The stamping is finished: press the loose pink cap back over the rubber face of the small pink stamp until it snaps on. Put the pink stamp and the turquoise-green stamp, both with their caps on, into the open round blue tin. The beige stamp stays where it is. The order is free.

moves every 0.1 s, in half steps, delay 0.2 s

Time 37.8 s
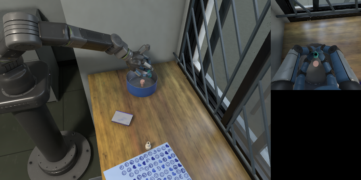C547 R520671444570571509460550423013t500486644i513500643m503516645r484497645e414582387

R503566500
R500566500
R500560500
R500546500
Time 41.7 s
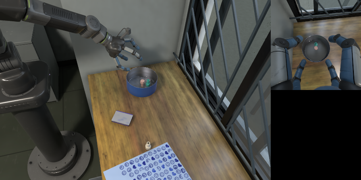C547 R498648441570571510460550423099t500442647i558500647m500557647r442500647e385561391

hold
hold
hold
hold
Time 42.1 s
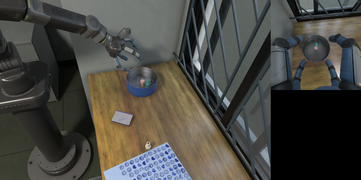C547 R498648441570571510460550423100t500442646i558500647m500558647r441500647e385561391

hold
hold
hold
hold
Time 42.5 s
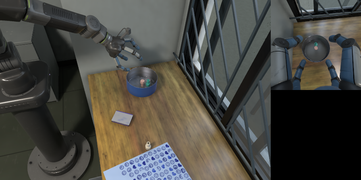C547 R498648441570571510460550423100t500442646i558500647m500558647r441500647e385561391

done
